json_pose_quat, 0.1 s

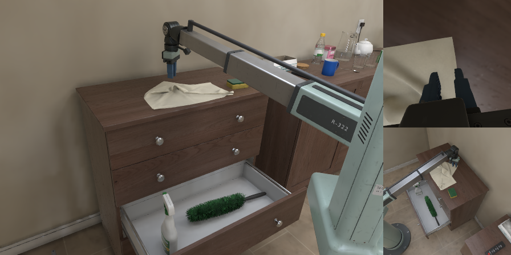R 692 821 947, 5 2 -100, 99 -11 4, 24. Camera -583 432 1355, 86 19 -47, 23 -97 3
{"arm": {"position": [0.692, 0.821, 0.947], "rotation": [0.010, 0.745, 0.667, 0.022], "gripper": 0.024}}

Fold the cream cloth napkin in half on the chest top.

{"arm": {"position": [0.698, 0.842, 0.935], "rotation": [0.001, 0.756, 0.655, 0.002]}}
